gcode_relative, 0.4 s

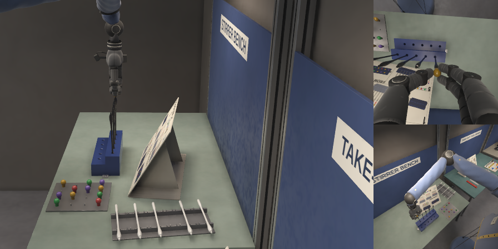R 740 131 288, 0 0 -100, 29 96 0, 9, tips 0 -16 176, 15 15 178, -15 14 178. Base. Camera 268 -1819 866, 36 87 -34, 93 -37 3

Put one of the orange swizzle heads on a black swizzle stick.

G91 G1 X-0.7 Y-2.0 Z-2.8 A0.0 B0.0 C0.0 S0.0
M100 (thumb) 0.0 5.5 -2.7
M100 (index) 0.0 -5.2 -2.1
M100 (middle) 0.0 -5.4 -2.4
